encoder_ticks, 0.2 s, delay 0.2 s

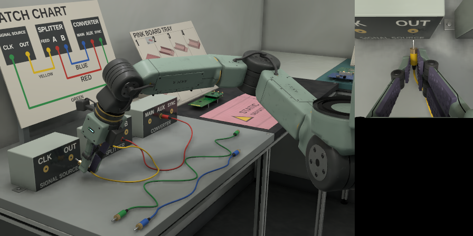R joints 56 104 -82 111 -99 82 69, 790 -16 40, 45 -9 -89, -21 -98 0, 11. Torso joints 571. Camera 233 886 489, 33 -89 -31, -94 -35 0
2689,3232,1119,3305,917,2982,2833,11,571

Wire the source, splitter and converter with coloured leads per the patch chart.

2598,3239,1123,3090,1101,3104,2703,0,571
